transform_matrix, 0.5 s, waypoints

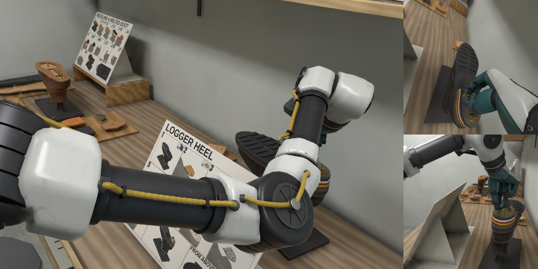R 490 -599 238, -1 -1 -100, 98 21 -1, 2, tips 16 38 124, 24 58 126, 6 52 124, -10 42 56, -21 42 51. Base. Camera -267 -396 658, 90 4 -44, 7 -100 4
matrix: -0.214 0.977 -0.008 0.490 0.977 0.214 -0.011 -0.599 -0.009 -0.010 -1.000 0.238; gripper: 0.002; thumb: 0.016 0.038 0.124; index: 0.024 0.058 0.126; middle: 0.006 0.052 0.124; ring: -0.010 0.042 0.056; little: -0.021 0.042 0.051
base: 0.000 0.000 0.000

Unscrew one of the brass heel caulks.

matrix: -0.539 0.842 -0.004 0.491 0.842 0.539 0.003 -0.598 0.004 -0.002 -1.000 0.237; gripper: 0.000; thumb: 0.015 0.038 0.123; index: 0.023 0.053 0.125; middle: 0.007 0.053 0.124; ring: -0.010 0.041 0.061; little: -0.021 0.040 0.055
